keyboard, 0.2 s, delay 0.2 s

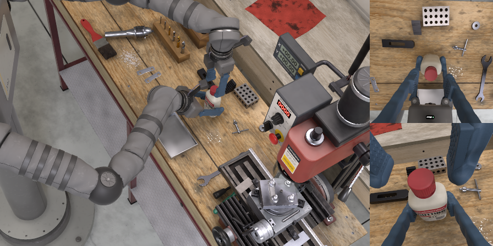R 209 1499 968, 67 63 39, 52 -3 -85, 51. L 203 1388 968, 3 100 -2, 39 -3 -92, 50. Camera 1543, 7 86 51, 100 -8 0

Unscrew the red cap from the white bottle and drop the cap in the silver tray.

R> x8 L> f13 w1
